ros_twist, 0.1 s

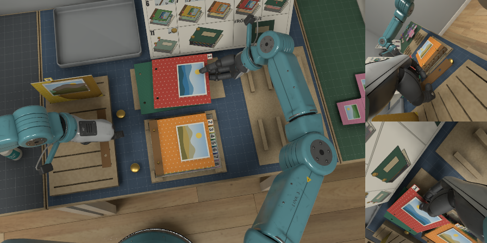R 621 -264 52, 6 97 -26, -1 -25 -97, 0, tips 15 40 123, 21 53 125, 6 53 125. L 457 21 90, 14 0 -99, -2 100 0, 9, tips 18 -30 107, 18 -62 108, 7 -45 64. Base. Camera 199 -143 979, 29 -4 -95, -14 -99 0

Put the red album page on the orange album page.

right_twist: {linear: {x: -0.001, y: -0.005, z: 0.015}, angular: {x: 0.23, y: -0.01, z: 0.00}}
right_gripper: {position: 0.000}
right_thumb: {thumb_x: 0.000, thumb_y: 0.000, thumb_z: 0.000}
right_index: {index_x: 0.000, index_y: 0.000, index_z: 0.000}
right_middle: {middle_x: 0.000, middle_y: 0.000, middle_z: 0.000}
left_twist: {linear: {x: 0.000, y: 0.000, z: 0.000}, angular: {x: 0.00, y: 0.00, z: 0.00}}
left_gripper: {position: 0.000}
left_thumb: {thumb_x: 0.000, thumb_y: 0.000, thumb_z: 0.000}
left_index: {index_x: 0.000, index_y: 0.000, index_z: 0.000}
left_middle: {middle_x: 0.000, middle_y: 0.000, middle_z: 0.000}
cmd_vel: {linear: {x: 0.000, y: 0.000}, angular: {z: 0.00}}
